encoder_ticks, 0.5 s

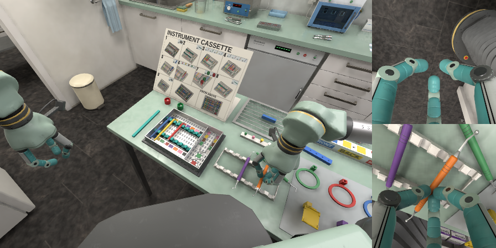R joints 53 76 -67 139 -130 103 -16, 278 -312 43, -9 10 -99, -71 -70 0, 3, tips 0 -14 146, 6 4 146, -6 4 146. L joints 101 59 -99 120 -119 105 -66, 418 290 144, 0 0 -100, -4 -100 0, 20, tips 0 18 146, 16 -9 147, -15 -9 147. Torso joints 416. Base. Head -11 49. Camera 101 -16 564, 65 -13 -75, -20 -98 0
2656,2915,1281,3629,568,3219,1870,3,0,-14,146,6,4,146,-6,4,146,3196,2724,919,3410,700,3246,1296,20,0,18,146,16,-9,147,-15,-9,147,416,0,0,2048,1918,2601

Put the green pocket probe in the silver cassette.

2706,2792,1271,3572,534,3297,1888,0,0,-9,144,0,0,143,0,0,143,3196,2725,919,3411,700,3246,1297,20,0,19,147,15,-9,146,-15,-9,147,416,0,0,2048,1918,2601
